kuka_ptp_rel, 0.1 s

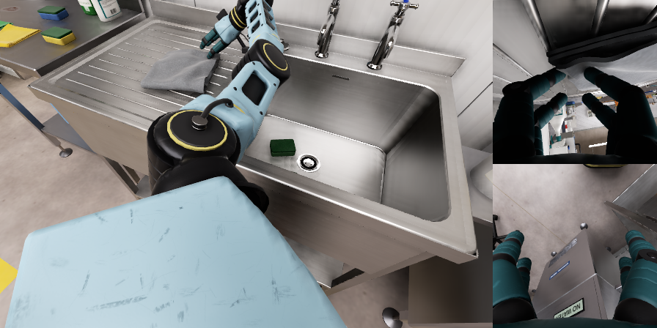R joints 145 54 -126 110 -59 91 136, 418 -242 1033, 0 0 -100, 0 100 0, 112, tips 19 -66 131, 19 66 131, -19 66 131, -19 -66 131. L joints 73 44 67 36 83 82 147, 219 825 935, -59 42 -69, -69 -71 16, 19, tips 18 18 131, 19 -18 131, -19 -17 131, -19 17 131. Torso joints 610. Camera 78 71 1301, 20 56 -80, 94 -34 0

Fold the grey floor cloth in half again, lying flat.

L: PTP_REL {A1 -0.17, A2 -0.38, A3 0.11, A4 0.81, A5 0.05, A6 -0.01, A7 -0.42}
L: GRIP(9.2)
L: SET_thumb({thumb_x 0.0, thumb_y -1.2, thumb_z 0.0})
L: SET_index({index_x 0.0, index_y 1.4, index_z 0.0})
L: SET_middle({middle_x 0.0, middle_y 1.5, middle_z 0.0})
L: SET_ring({ring_x 0.0, ring_y -1.5, ring_z 0.0})
